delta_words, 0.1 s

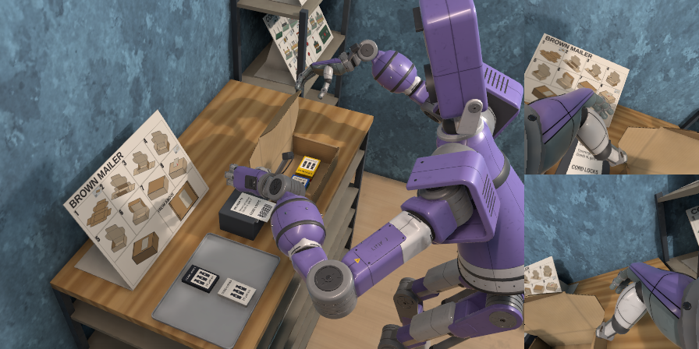R 151 1054 1527, -48 57 -67, -80 3 60, 70, tips 15 4 125, 21 89 126, 4 89 126, -13 90 122. L -33 1045 1137, 8 56 82, 100 0 -9, 71, tips 15 -4 124, 21 -90 125, 4 -90 125, -12 -90 121. Base. Camera 2067, 0 68 73, 100 0 0

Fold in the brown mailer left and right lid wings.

R left 22 up 1 near 10 tipnear 3 cw 4 close 1t500500500i500500500m500500500r500500500 L left 4 down 6 away 21 tipaway 1 cw 1 tipright 4 open 1t500500500i500500500m501500500r500500500
